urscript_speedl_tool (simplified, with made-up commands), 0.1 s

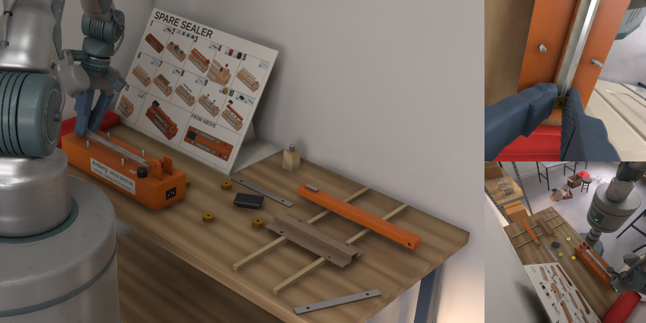R -334 814 1658, -20 96 -18, -65 -27 -71, 11. Base. Camera 895, 2 47 88, 100 -4 0

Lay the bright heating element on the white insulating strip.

speedl(in_tool([0.000, 0.000, 0.000, 0.00, 0.00, 0.00]), a=5)
rq_move(181)
set_base([0.000, 0.000, 0.00])
